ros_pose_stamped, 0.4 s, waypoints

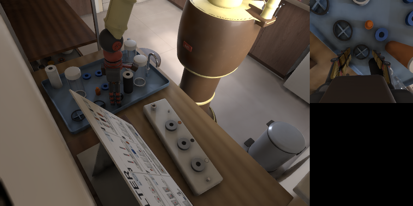R 612 22 30, -1 0 -100, -55 -84 0, 76. Base. Camera 873 583 720, -42 -48 -77, -81 58 8
pose: {position: {x: 0.6123, y: 0.0217, z: 0.0302}, orientation: {x: -0.958, y: 0.287, z: 0.004, w: 0.000}}
gripper: {position: 0.0763}
base: {forward: 0.0000, left: 0.0000, turn_left: 0.000}

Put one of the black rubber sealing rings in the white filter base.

pose: {position: {x: 0.6124, y: 0.0216, z: 0.0302}, orientation: {x: -0.958, y: 0.287, z: 0.004, w: 0.000}}
gripper: {position: 0.0523}
base: {forward: 0.0002, left: 0.0000, turn_left: 0.000}
